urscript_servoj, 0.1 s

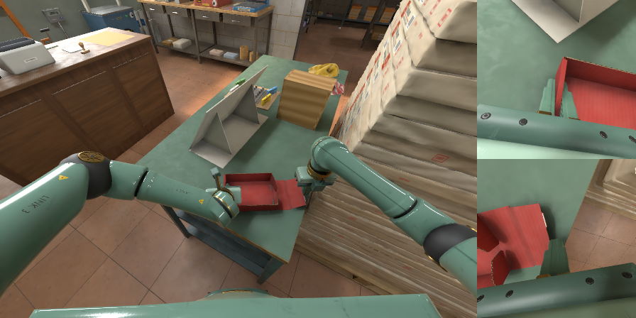R joints 35 38 -42 101 89 -121 81, 433 -254 36, 0 -1 -100, 1 -100 1, 0. L joints 72 13 -118 99 41 -93 144, 469 37 19, 72 1 -69, 1 -100 0, 7. Torso joints 377. Base. Head -2 50. Camera 127 -3 590, 64 -2 -77, -3 -100 0
servoj([0.6099, 0.6705, -0.7414, 1.7603, 1.5460, -2.1090, 1.4106]) # right
rq_move(255) # right
servoj([1.2652, 0.2275, -2.0639, 1.7216, 0.7129, -1.6279, 2.5098]) # left
rq_move(240) # left
set_torso([0.377])
set_base([0.000, 0.000, 0.0000])
set_head([-0.0315, 0.8749])

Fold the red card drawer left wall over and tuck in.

servoj([0.5915, 0.6723, -0.6741, 1.7730, 1.6167, -2.0701, 1.3652]) # right
servoj([1.2403, 0.2138, -2.0803, 1.6822, 0.6677, -1.6220, 2.5329]) # left
rq_move(239) # left
set_base([0.000, 0.000, 0.0002])
